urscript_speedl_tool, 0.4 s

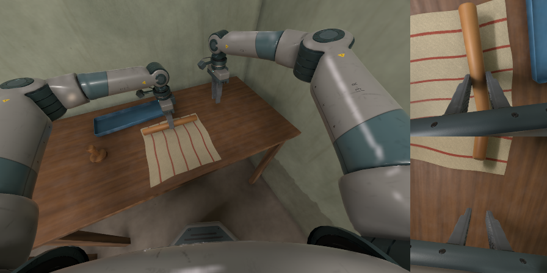R 58 455 620, 0 100 0, -40 0 92, 32. L -175 522 500, 0 100 0, -40 0 92, 33. Base. Camera 1376, 0 78 62, 100 0 0

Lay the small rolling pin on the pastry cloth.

speedl(in_tool([0.000, 0.000, 0.000, 0.00, 0.00, 0.00]), a=5) # right
rq_move(191) # right
speedl(in_tool([-0.003, 0.002, 0.019, 0.00, 0.00, 0.00]), a=5) # left
rq_move(218) # left
set_base([0.000, 0.000, 0.000])
